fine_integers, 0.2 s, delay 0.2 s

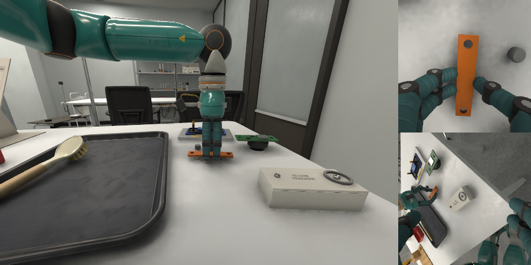R 436 -257 960, 23 60 -77, -27 -72 -64, 109, tips 0 -64 145, 12 63 146, -12 62 147. L 498 135 771, 0 0 -100, 94 33 0, 18, tips 0 19 145, 12 -16 147, -12 -16 146. Base. Head 22 17. Camera 178 36 923, 88 36 -29, 38 -92 0
43648,-25737,95984,-24099,4418,-1589,10950,0,-6408,14522,1151,6273,14637,-1151,6231,14689,49762,13525,77121,18178,25593,27,1804,0,1882,14489,1152,-1619,14653,-1151,-1644,14640,0,0,0,3905,2987

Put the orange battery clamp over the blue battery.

43631,-25745,96004,-24099,4418,-1590,10980,0,-6383,14527,1152,6263,14675,-1151,6172,14678,49804,13658,77944,18177,25594,26,349,0,1190,14270,1152,-1019,14453,-1152,-1147,14507,0,-4,1,3934,2974
